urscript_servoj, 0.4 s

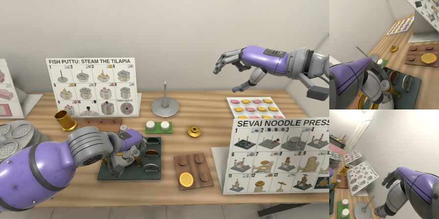R joints 33 59 -10 119 90 -52 -19, 449 -183 362, 32 38 -86, 56 66 50, 60, tips 15 10 124, 24 85 125, 7 85 125, -10 40 66. L joints 27 48 -47 131 28 -67 29, 335 104 122, -1 1 -100, -83 55 1, 37, tips 15 -20 124, 24 -73 125, 7 -73 125, -10 -41 66. Torso joints 526. Base. Head 0 48. Camera 98 0 621, 67 0 -74, 0 -100 0
servoj([0.5752, 1.0353, -0.1685, 2.0820, 1.5745, -0.8999, -0.3244]) # right
rq_move(96) # right
set_thumb([0.015, 0.010, 0.124]) # right
set_index([0.024, 0.085, 0.125]) # right
set_middle([0.007, 0.085, 0.125]) # right
set_ring([-0.010, 0.040, 0.066]) # right
servoj([0.4713, 0.8463, -0.8203, 2.2825, 0.4941, -1.1689, 0.4990]) # left
rq_move(156) # left
set_thumb([0.015, -0.020, 0.124]) # left
set_index([0.024, -0.073, 0.125]) # left
set_middle([0.007, -0.073, 0.125]) # left
set_ring([-0.010, -0.041, 0.066]) # left
set_torso([0.526])
set_base([0.000, 0.000, 0.0000])
set_head([-0.0009, 0.8384])

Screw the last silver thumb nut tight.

servoj([0.5748, 1.0335, -0.1721, 2.0801, 1.5720, -0.9000, -0.3248]) # right
rq_move(97) # right
servoj([0.3322, 0.4504, -0.7901, 2.2860, -0.1721, -1.7850, 1.1020]) # left
rq_move(162) # left
set_thumb([0.015, -0.023, 0.124]) # left
set_index([0.024, -0.071, 0.125]) # left
set_middle([0.007, -0.071, 0.125]) # left
set_ring([-0.010, -0.040, 0.065]) # left
set_base([0.000, 0.000, -0.0001])
set_head([-0.0008, 0.8371])
